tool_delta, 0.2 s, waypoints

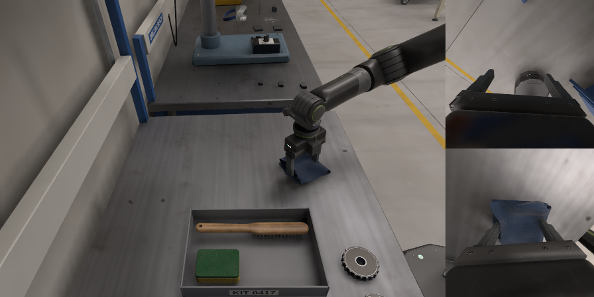R 208 629 655, 7 100 4, 86 -8 50, 85. L 596 598 -88, 0 100 0, -69 0 72, 110. Camera 1547, -3 65 76, 100 5 0

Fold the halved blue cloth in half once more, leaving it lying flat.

R500504503501500500505 L500500500
